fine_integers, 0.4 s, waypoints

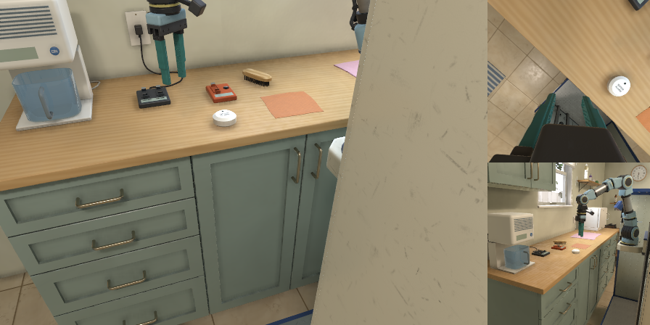R 517 -430 1091, 0 0 -100, -78 -63 0, 41. Camera 603 342 1375, -25 -78 -57, -95 32 -1
51735,-43025,109093,28375,-13478,-28,4100

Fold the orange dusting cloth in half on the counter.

39750,-52298,107103,25751,-17981,-14,4100
